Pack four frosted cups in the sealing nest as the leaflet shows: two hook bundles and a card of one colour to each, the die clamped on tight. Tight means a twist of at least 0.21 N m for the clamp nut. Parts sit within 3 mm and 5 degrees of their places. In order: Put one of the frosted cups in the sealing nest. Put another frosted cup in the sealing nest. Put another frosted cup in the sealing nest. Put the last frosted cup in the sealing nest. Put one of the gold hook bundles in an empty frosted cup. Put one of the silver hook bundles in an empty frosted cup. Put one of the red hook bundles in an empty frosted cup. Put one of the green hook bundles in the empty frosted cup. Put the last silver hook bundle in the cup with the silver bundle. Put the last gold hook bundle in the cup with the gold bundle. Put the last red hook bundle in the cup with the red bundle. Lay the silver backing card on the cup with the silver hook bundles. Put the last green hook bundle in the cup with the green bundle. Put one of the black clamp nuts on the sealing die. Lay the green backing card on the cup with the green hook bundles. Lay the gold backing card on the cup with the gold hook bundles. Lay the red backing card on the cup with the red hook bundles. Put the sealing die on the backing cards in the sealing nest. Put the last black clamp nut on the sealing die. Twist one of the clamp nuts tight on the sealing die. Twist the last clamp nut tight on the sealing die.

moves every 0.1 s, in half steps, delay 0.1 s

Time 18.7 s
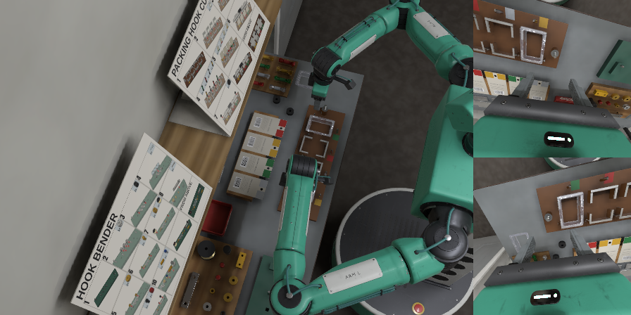C566 R552914492501600500468500405073e625873547 L520908399488599503471500404074e516847305

R487544591 L423502423504494520500e537498423
R489550587 L419506426504494520500
R491552577 L416506429504492520500
R492548560 L418510430504492520500
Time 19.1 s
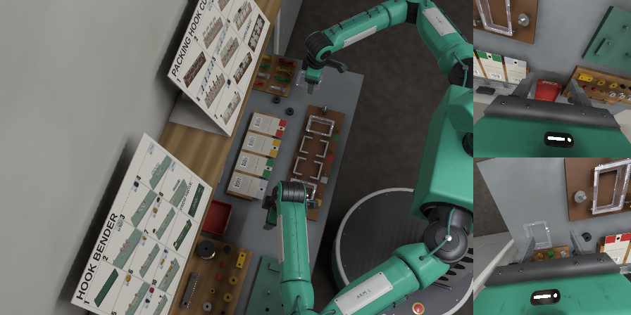C566 R550922510501600500468500405073e634871550 L505908384475597506476499403074e525846286

R495538540501500503500 L414510428504494520500
R497524521 L411510429504494520500
R499512506 L412514433504494520500
R500506500 L409518439503494517500
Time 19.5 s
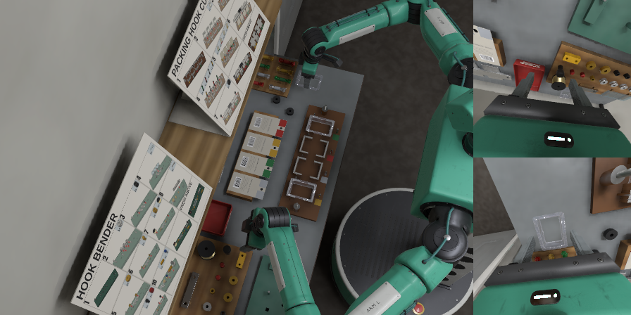C566 R548931522500600500468500405073e637872550 L486911368462592507481499402074e533847275

L406518446502496514500e509504489
L407518453503496512500e500502500
L407518462
L405518472
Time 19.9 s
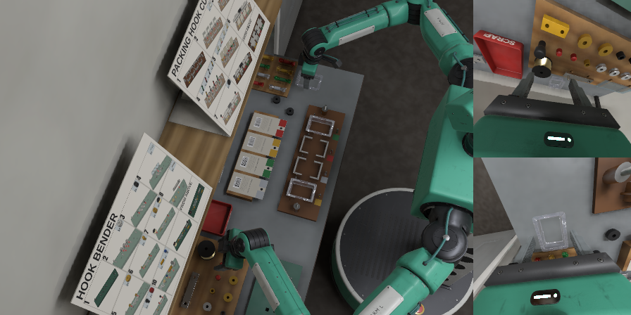C566 R548933522500600500468500405073e637873550 L463915354450586507485500401074e536848271

L404522485
L402526493
L400528503501500503500
L402528508
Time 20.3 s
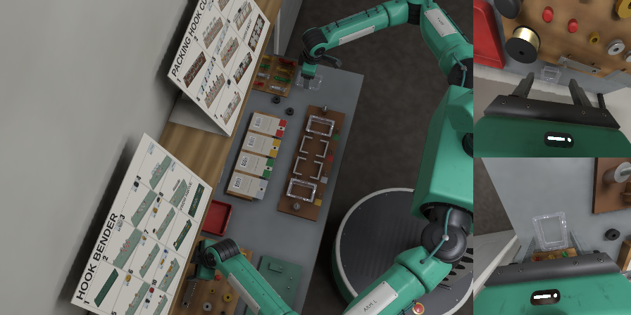C566 R548933522500600500468500405073e637873550 L441921349450586507486500401074e530851278

L413530513
L430532514
L457530513
L480524511
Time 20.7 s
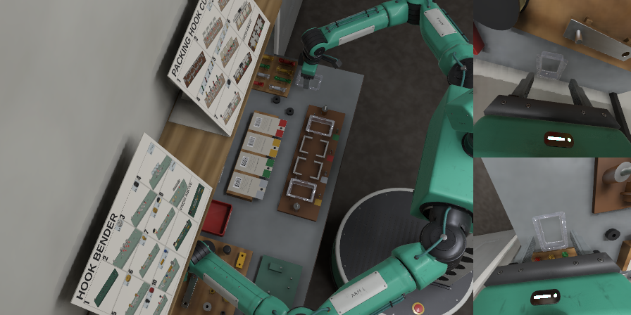C566 R547933522500600500468500405073e637873550 L422928351449586508486500401074e522856293

L495512506
L500506504
hold
hold
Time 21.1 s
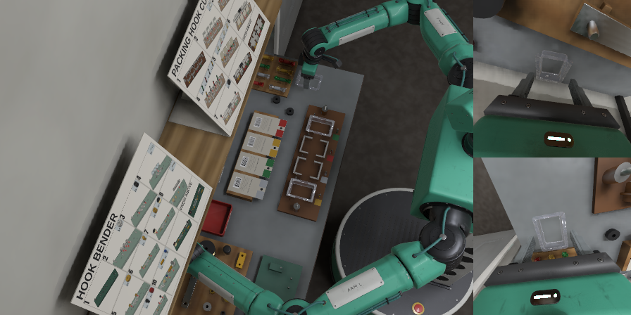C566 R548933522500600500468500405073e637873550 L419932352449586508486500401074e521858296

hold
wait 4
L504496502
hold
hold
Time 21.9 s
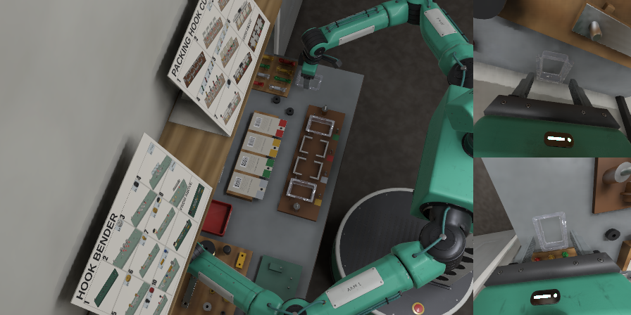C566 R548933522500600500468500405073e637873550 L419932352449586508486500401074e521858297

hold
R502512501 L502506501
R502522501 L503514503500502500500
R503524499 L503518503
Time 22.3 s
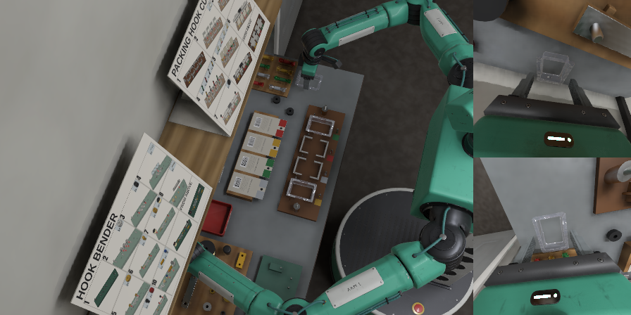C566 R548935522500600500468500405073e637873550 L419933352449586508485500401074e521859297

R503518499 L502516501
R503508499 L502514501
L502512501
hold
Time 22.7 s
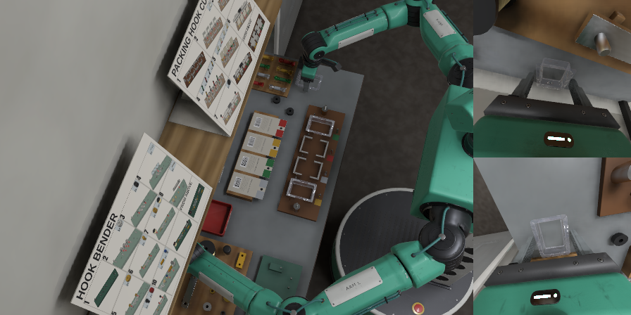C566 R548938522500600500468500405073e637875549 L419937353449586508485500401074e520860298

hold
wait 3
R502500501
hold
hold
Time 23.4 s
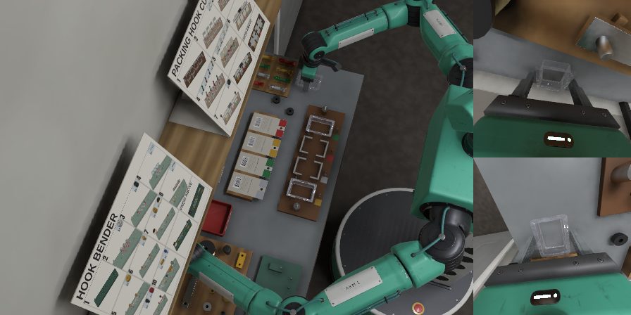C566 R548938522500600500468500405073e637875549 L419938353449586508485500401074e520861298

hold
R503498499500500500488 L503498499500500500488
hold
hold
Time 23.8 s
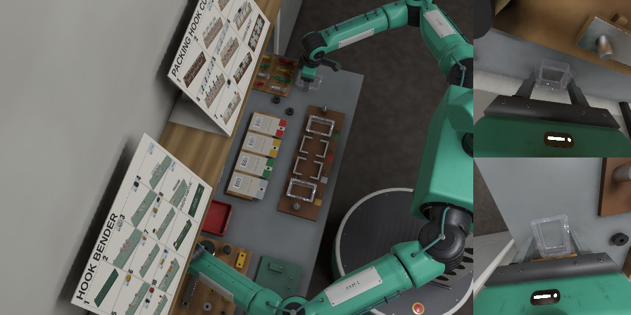C566 R548938522500600500468500405072e637875549 L419938353449586508485500401065e520861298

R500498500
hold
hold
hold
L504478506
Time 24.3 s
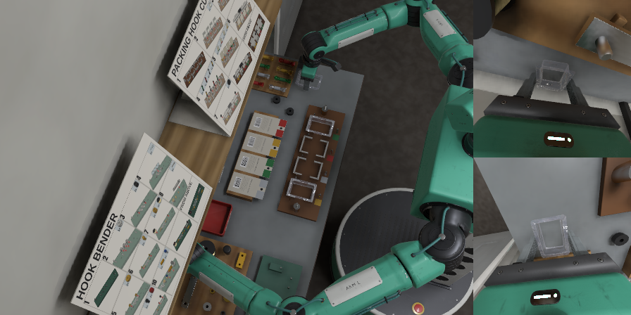C566 R548938522500600500468500405063e637875549 L419938353449586508485500401063e520861298

L508458517
L517450545e490474513
L525456575500502500500
L535470597
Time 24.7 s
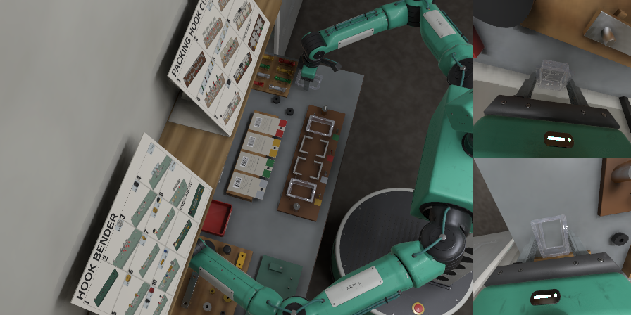C566 R548938522500600500468500405063e637875549 L420931358449586508485500401063e520857298

L544486601500504500500
L556492598
L565494589500504500500
L577496577
